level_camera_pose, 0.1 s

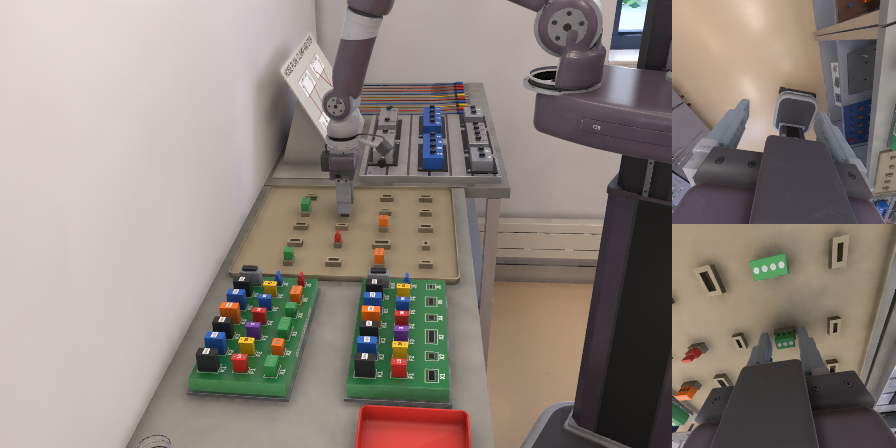R -5 613 1269, 0 100 0, 12 0 99, 39. L 418 450 540, 0 100 0, -81 0 59, 94. Base. Camera 644, -2 46 89, 100 4 0
R499653567500600500512500599039 L604612385500600500419500559094 B500500500

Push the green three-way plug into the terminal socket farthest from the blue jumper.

L604613385
